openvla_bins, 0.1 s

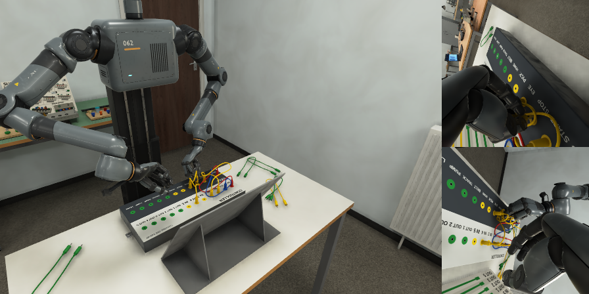R -191 143 929, 73 61 31, 2 -47 88, 24, tips 17 27 123, 25 67 125, 6 67 125, -13 40 67. L -114 134 1184, 32 94 13, 80 -34 50, 3, tips 18 -34 124, 24 -53 124, 6 -55 125, -14 -43 58. Base. Camera 763, 2 -89 -46

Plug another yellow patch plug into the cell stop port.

128 128 128 128 128 128 63 128 128 128 128 128 128 128 128 128 128 128 128 129 128 128 130 127 131 0 128 128 128 128 128 128 128 128 128 128 128 128 128 128 128
